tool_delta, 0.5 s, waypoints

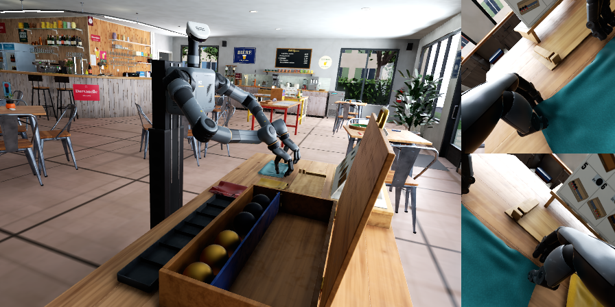R 293 469 1431, -5 100 2, 95 5 -31, 25, tips 17 26 123, 25 67 124, 6 68 124, -14 68 121. L 371 469 1638, -5 100 2, -85 -6 53, 26, tips 17 -26 124, 25 -68 125, 6 -68 125, -14 -68 121. Base. Camera 495, 1 26 97, 100 -6 0

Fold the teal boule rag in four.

R499497461500500500501t500500500i500500500m500500500r500501500 L499501461500500500501t500499500i500500500m500500500r500499500 B500500500
